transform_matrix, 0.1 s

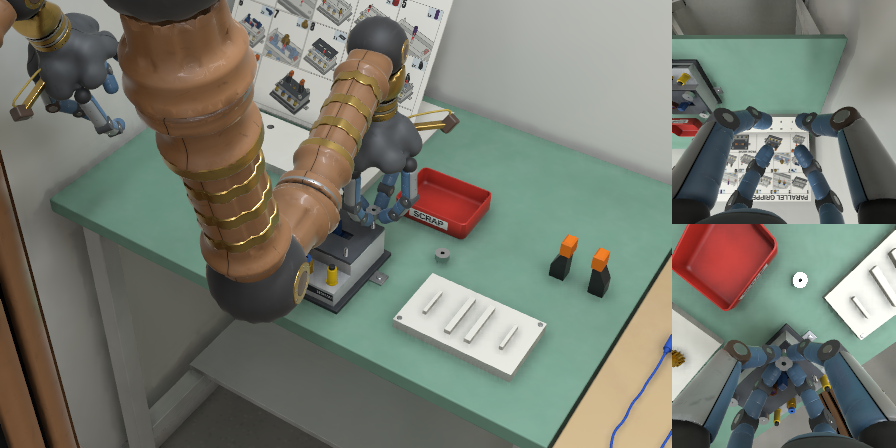R 570 -54 98, 0 -1 -100, -99 -13 0, 18, tips 0 -19 179, 19 -1 177, 0 19 177, -19 0 177. L 380 304 221, 46 6 -88, -72 61 -33, 50, tips 0 35 179, 35 0 179, 0 -35 179, -34 0 179. Base. Camera -348 -800 1102, 56 50 -66, 67 -74 0
right matrix: 0.127 -0.992 0.004 0.570 -0.992 -0.127 -0.008 -0.054 0.008 -0.003 -1.000 0.098; gripper: 0.018; thumb: 0.000 -0.019 0.179; index: 0.019 -0.001 0.177; middle: 0.000 0.019 0.177; ring: -0.019 0.000 0.177
left matrix: -0.520 -0.718 0.462 0.380 -0.788 0.612 0.065 0.304 -0.329 -0.330 -0.885 0.221; gripper: 0.050; thumb: 0.000 0.035 0.179; index: 0.035 0.000 0.179; middle: 0.000 -0.035 0.179; ring: -0.034 0.000 0.179
base: 0.000 0.000 0.000

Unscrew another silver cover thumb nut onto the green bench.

right matrix: 0.110 -0.994 -0.004 0.571 -0.994 -0.110 -0.002 -0.057 0.002 0.004 -1.000 0.108; gripper: 0.003; thumb: 0.000 -0.011 0.175; index: 0.010 -0.002 0.172; middle: -0.001 0.009 0.172; ring: -0.012 0.001 0.173
left matrix: -0.520 -0.718 0.462 0.380 -0.788 0.613 0.065 0.304 -0.330 -0.330 -0.885 0.221; gripper: 0.049; thumb: 0.000 0.034 0.178; index: 0.035 0.000 0.178; middle: 0.000 -0.034 0.178; ring: -0.034 0.000 0.178
